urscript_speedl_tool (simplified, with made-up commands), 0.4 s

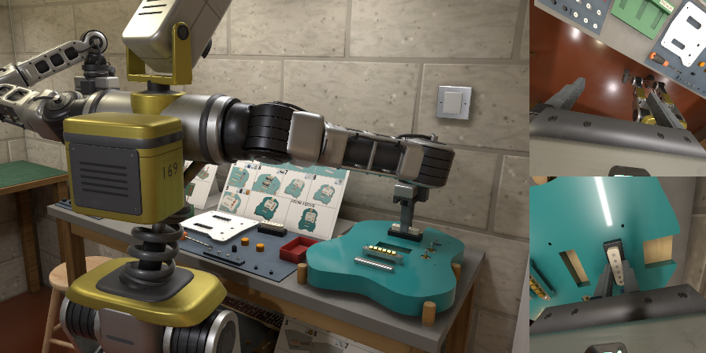R 373 423 1104, 0 100 0, 57 0 82, 17. L -448 181 1233, 0 100 0, 93 0 -36, 110. Base. Camera 503, 0 26 97, 100 -1 0

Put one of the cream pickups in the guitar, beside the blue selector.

right: speedl(in_tool([0.000, 0.000, 0.030, 0.00, 0.00, 0.00]), a=5)
right: rq_move(255)
left: speedl(in_tool([0.000, 0.000, 0.000, 0.00, 0.00, 0.00]), a=5)
left: rq_move(0)
set_base([0.000, 0.000, 0.000])
